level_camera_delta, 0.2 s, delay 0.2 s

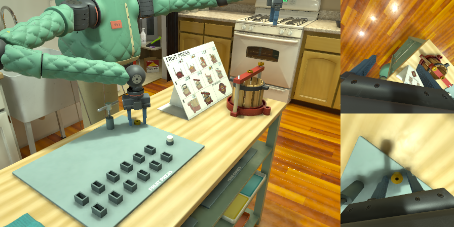R -142 591 1093, 0 100 0, 97 0 25, 50. L 553 252 1600, 0 100 0, -16 0 -99, 110. Base. Camera 615, 0 45 89, 100 0 0

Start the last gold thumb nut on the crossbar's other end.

R500500500500500500460 L500501500500500500460 B500500500
